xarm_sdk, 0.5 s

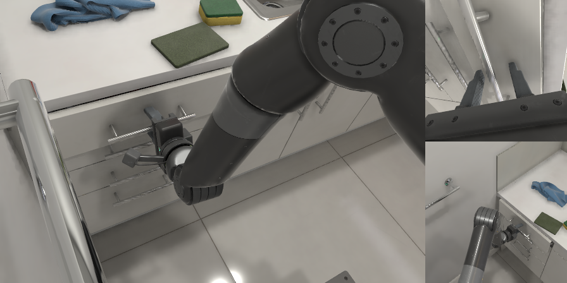R 677 247 164, 94 -1 -34, 34 0 94, 45. Camera 211 447 765, 48 -39 -78, -47 -87 14
arm.set_servo_cartesian([677.4, 247.3, 163.7, 109.7, -0.1, 89.6])
arm.set_gripper_position(350)

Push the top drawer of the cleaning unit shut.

arm.set_servo_cartesian([731.4, 247.4, 164.6, 109.8, -0.1, 89.7])
